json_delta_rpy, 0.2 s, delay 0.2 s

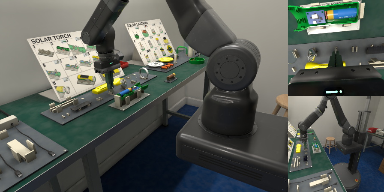R 570 -50 49, 0 0 -100, 7 100 0, 1. Base. Camera -31 561 370, 52 -75 -41, -83 -55 -5

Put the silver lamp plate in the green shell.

{"arm": {"position": {"x": -0.3, "y": 0.3, "z": 7.3}, "grip": 0.00}}
